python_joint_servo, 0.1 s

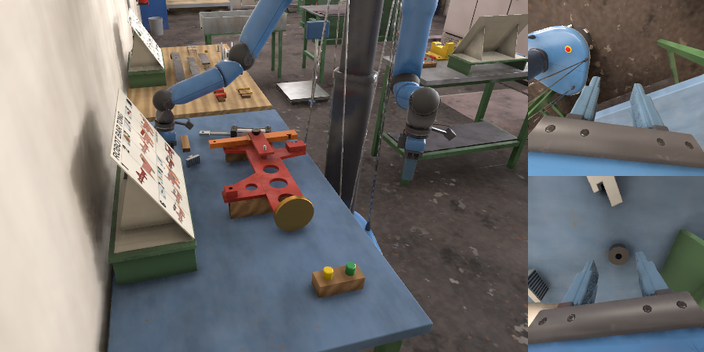R joints 33 29 48 0 -71 -1, 529 -507 49, 9 -6 -99, 53 85 0, 56. L joints 16 -3 111 0 -108 -101, 397 309 148, 0 0 -100, 99 10 0, 46. Torso joints 830. Base. Camera 1491 351 765, -76 -36 -54, -43 90 0
right.servo_j([0.575, 0.512, 0.840, -0.001, -1.245, -0.013])
right.gripper.move(0.056)
left.servo_j([0.284, -0.056, 1.936, -0.002, -1.880, -1.754])
left.gripper.move(0.046)
torso.move(0.830)
base.move(0.000, 0.000, 0.000)

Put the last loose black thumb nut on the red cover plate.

right.servo_j([0.571, 0.515, 0.825, -0.001, -1.233, -0.014])
